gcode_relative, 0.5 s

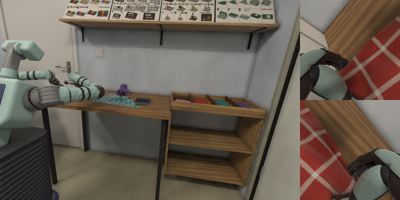R 650 -90 814, -1 -1 -100, 100 0 -1, 40, tips 13 11 105, 17 65 105, 4 64 105. L 666 122 814, 0 0 -100, -100 0 0, 72, tips 12 5 105, 18 -79 105, 3 -80 106. Base. Camera -499 -850 1158, 95 13 -27, 15 -99 6

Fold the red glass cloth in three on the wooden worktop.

T1 G91 G1 X0.0 Y0.0 Z0.0 A0.0 B0.0 C0.0 S39.1
T2 G91 G1 X-2.3 Y0.6 Z1.4 A0.0 B-1.6 C0.0 S72.2
T2 M100 (thumb) -0.1 1.0 -0.4
